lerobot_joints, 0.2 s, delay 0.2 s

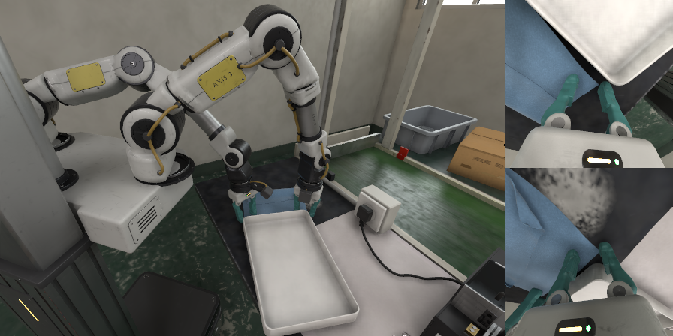R joints 67 49 12 110 -20 24 -34, 268 -483 15, 0 2 -100, -12 -99 -2, 30. L joints -53 69 30 74 -34 38 -33, 195 -323 16, -7 -16 -98, -84 55 -3, 30. Torso joints 634. Camera -322 -505 522, 81 26 -53, 31 -95 0
{"right_j1.pos": 66.7, "right_j2.pos": 49.0, "right_j3.pos": 11.5, "right_j4.pos": 110.3, "right_j5.pos": -19.8, "right_j6.pos": 23.5, "right_j7.pos": -33.6, "right_grip.pos": 41, "left_j1.pos": -53.3, "left_j2.pos": 69.5, "left_j3.pos": 29.8, "left_j4.pos": 73.7, "left_j5.pos": -33.9, "left_j6.pos": 37.8, "left_j7.pos": -33.5, "left_grip.pos": 41, "t1.pos": 634.0}

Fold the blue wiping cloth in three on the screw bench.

{"right_j1.pos": 65.9, "right_j2.pos": 48.9, "right_j3.pos": 11.2, "right_j4.pos": 111.5, "right_j5.pos": -19.8, "right_j6.pos": 22.5, "right_j7.pos": -32.9, "right_grip.pos": 27, "left_j1.pos": -53.4, "left_j2.pos": 70.8, "left_j3.pos": 29.9, "left_j4.pos": 71.5, "left_j5.pos": -33.7, "left_j6.pos": 38.6, "left_j7.pos": -34.0, "left_grip.pos": 20, "t1.pos": 633.2}
